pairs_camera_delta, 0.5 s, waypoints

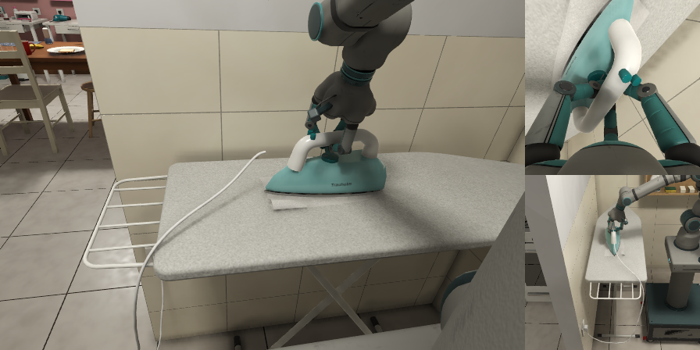R 149 -75 715, -12 59 80, -24 -79 56, 2, tips 0 -18 174, 8 -2 174, -6 -2 174. Camera 1294, 4 -85 -52

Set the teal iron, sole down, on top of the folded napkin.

position x=+2 y=-5 z=-6 rotation rx=-0.2 ry=+0.0 rz=-0.1 grip=+73 thumb thumb_x=+0 thumb_y=-31 thumb_z=+5 index index_x=+33 index_y=+25 index_z=+5 middle middle_x=-35 middle_y=+26 middle_z=+5
